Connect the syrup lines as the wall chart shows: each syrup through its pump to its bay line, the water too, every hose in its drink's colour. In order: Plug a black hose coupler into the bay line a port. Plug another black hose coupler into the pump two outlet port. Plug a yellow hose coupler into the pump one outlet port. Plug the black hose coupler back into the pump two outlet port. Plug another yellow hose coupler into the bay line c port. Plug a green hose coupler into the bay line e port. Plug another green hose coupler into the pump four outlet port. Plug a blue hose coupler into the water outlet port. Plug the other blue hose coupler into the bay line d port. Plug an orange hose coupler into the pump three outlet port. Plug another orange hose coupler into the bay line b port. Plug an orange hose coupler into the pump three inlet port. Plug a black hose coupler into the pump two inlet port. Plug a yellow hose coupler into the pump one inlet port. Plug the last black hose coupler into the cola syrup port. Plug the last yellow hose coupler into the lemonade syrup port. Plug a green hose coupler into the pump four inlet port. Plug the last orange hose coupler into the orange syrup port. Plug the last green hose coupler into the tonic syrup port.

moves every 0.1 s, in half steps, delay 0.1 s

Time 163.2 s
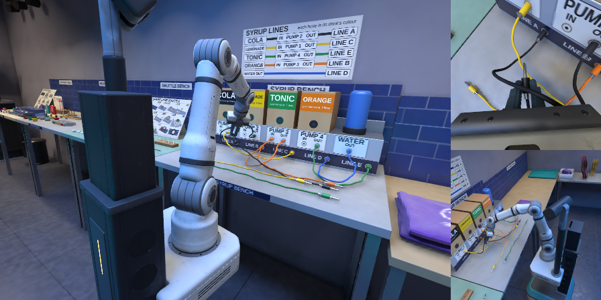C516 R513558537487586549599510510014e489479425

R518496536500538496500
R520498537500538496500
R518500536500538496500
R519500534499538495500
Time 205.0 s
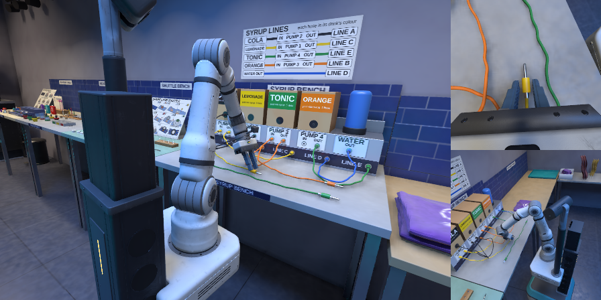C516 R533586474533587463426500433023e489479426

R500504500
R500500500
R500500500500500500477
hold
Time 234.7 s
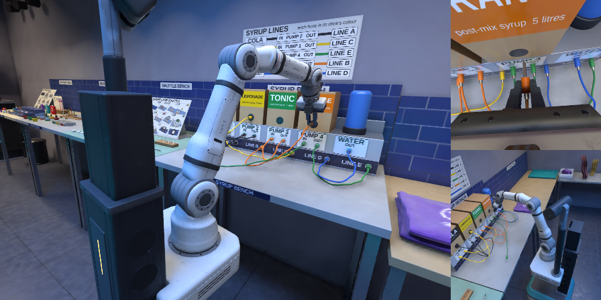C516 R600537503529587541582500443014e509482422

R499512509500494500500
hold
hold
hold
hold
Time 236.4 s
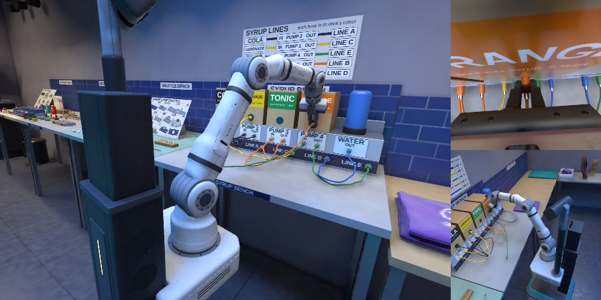C516 R606539513527587541584500445014e518488430

R497498494
R497498494
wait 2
R497498494500500500514
R497498494499500502509
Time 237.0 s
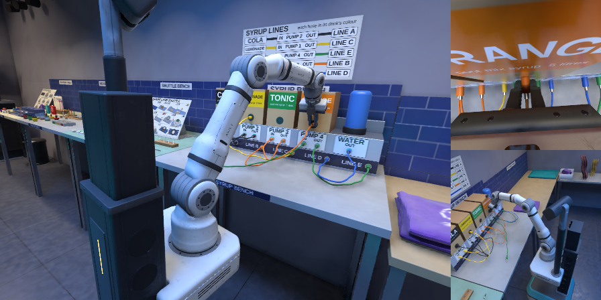C516 R606539513528586543584500445014e517487429

hold
hold
R498490499
R498474499
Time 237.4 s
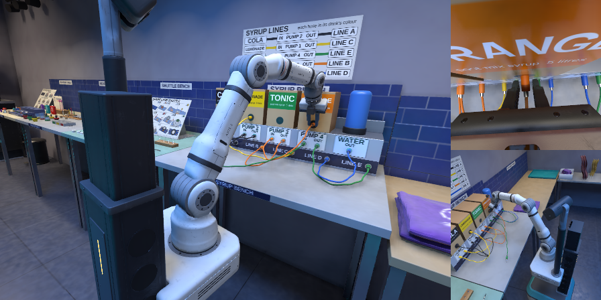C516 R606539512527587542584501445023e517487429

R483464497501494498500
R460464497501482498500
R436474495500472500500
R422488494500468500500
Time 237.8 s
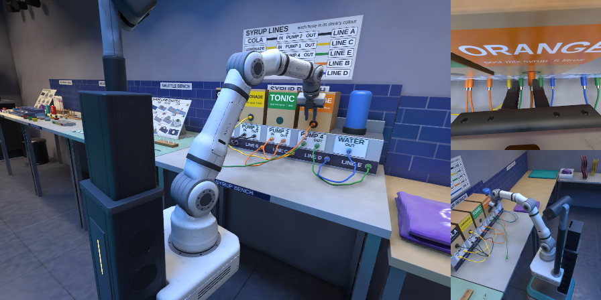C516 R598532512523586545589500455023e513484426

R413502493499464502500
R410508491499462502500
R413512491500462500500
R413514491500462500500
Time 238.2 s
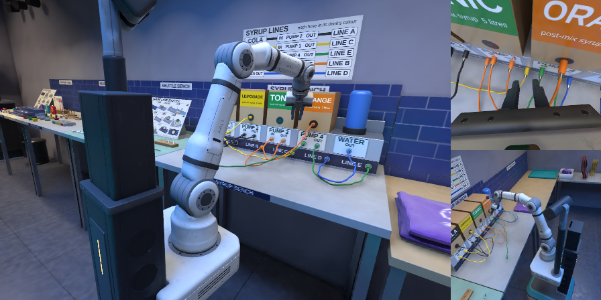C516 R579533510510586550598500481023e503480420

R412516492499462502500
R412520492499464502500
R411524490500464500500
R411528490500462500500
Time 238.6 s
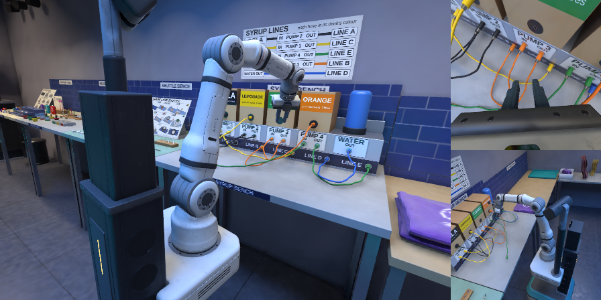C516 R560537508496586550600500508023e495477414

R413532491499462502500
R413536491499462502500
R412538488500462500500
R412538488500464500500
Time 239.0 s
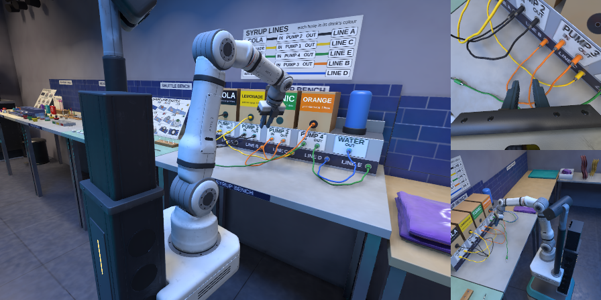C516 R541545506483586547594499535023e490476410

R414540489499464502500
R414540489499462502500
R414538489499462502500
R412538488500462500500
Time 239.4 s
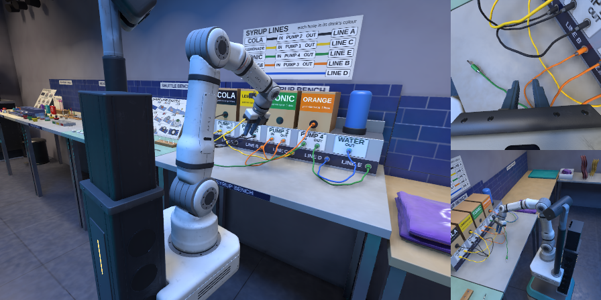C516 R525552503472586542583500556023e487476409

R412538488500462500500
R415540487500464500500
R415540487499464502500
R413538486499462502500
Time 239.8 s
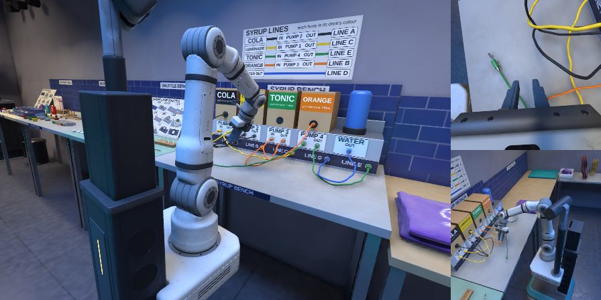C516 R506561501462587533564500577023e484475407

R415538487500462500500
R415538487502464501500
R419536487501466503500
R428534488499468502500
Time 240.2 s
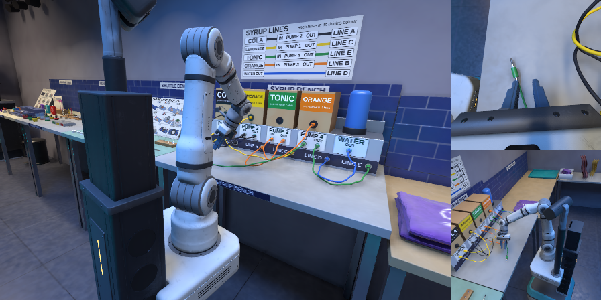C516 R486570497453586520538500592023e483475409

R448532490500476500500
R471530494500486500500
R488522497
R496512500
